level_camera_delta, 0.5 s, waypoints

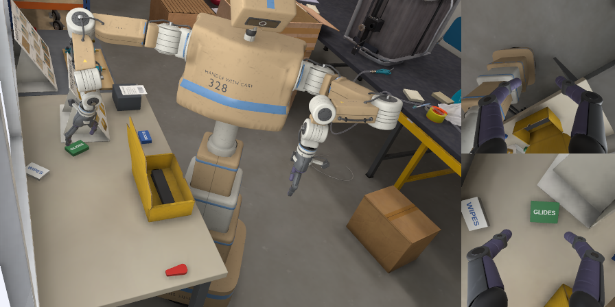R -363 1042 1232, -21 97 15, 59 0 81, 91, tips 0 -54 146, 0 54 147. L 407 904 1001, 0 100 0, -18 0 -98, 59, tips 0 38 146, 0 -37 146. Base. Camera 1942, 13 62 77, 98 -21 0

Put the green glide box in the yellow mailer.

R483583538500502500501t500500500i500500500 L500500500500500500501t500500500i500500500 B500500500
